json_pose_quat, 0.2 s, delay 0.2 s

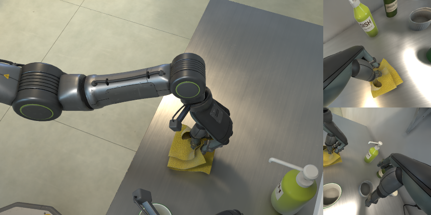R 645 -296 219, 0 0 -100, 100 0 0, 114, tips 18 -13 147, 25 124 148, 5 125 149, -15 125 145, -33 123 122. L 734 -51 62, -29 11 -95, -74 61 29, 0, tips 18 -48 149, 28 -62 150, 5 -61 149, -15 -57 144, -33 -60 130. Camera 526 -393 965, 16 47 -87, 93 -38 -3
{"right": {"position": [0.645, -0.296, 0.219], "rotation": [0.000, -0.707, -0.707, 0.001], "gripper": 0.114, "thumb": [0.018, -0.013, 0.147], "index": [0.025, 0.124, 0.148], "middle": [0.005, 0.125, 0.149], "ring": [-0.015, 0.125, 0.145], "little": [-0.033, 0.123, 0.122]}, "left": {"position": [0.734, -0.051, 0.062], "rotation": [0.109, 0.427, -0.891, -0.113], "gripper": 0.000, "thumb": [0.018, -0.048, 0.149], "index": [0.028, -0.062, 0.150], "middle": [0.005, -0.061, 0.149], "ring": [-0.015, -0.057, 0.144], "little": [-0.033, -0.060, 0.130]}}

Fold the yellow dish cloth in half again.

{"left": {"position": [0.746, -0.059, 0.032], "rotation": [0.119, 0.432, -0.879, -0.165], "thumb": [0.020, -0.073, 0.139], "index": [0.024, -0.047, 0.144], "middle": [0.005, -0.056, 0.146]}}
